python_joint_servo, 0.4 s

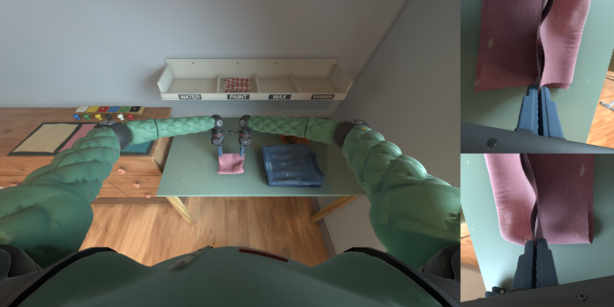R joints 67 26 -97 76 99 -81 -46, 741 -71 833, -46 11 -88, 89 9 -45, 2. L joints 66 26 -96 76 98 -82 -46, 741 62 833, -46 -11 -88, -89 9 45, 2. Torso joints 869. Base. Head 0 52. Camera 144 0 1620, 61 0 -79, 0 -100 0
right.servo_j([1.165, 0.459, -1.694, 1.332, 1.722, -1.407, -0.805])
right.gripper.move(0.002)
left.servo_j([1.150, 0.447, -1.668, 1.326, 1.702, -1.428, -0.798])
left.gripper.move(0.002)
torso.move(0.869)
base.move(0.000, 0.000, 0.000)
head.move(0.001, 0.906)

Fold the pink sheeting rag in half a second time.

right.servo_j([1.149, 0.419, -1.687, 1.240, 1.749, -1.447, -0.858])
right.gripper.move(0.000)
left.servo_j([1.136, 0.409, -1.662, 1.233, 1.731, -1.465, -0.848])
left.gripper.move(0.000)
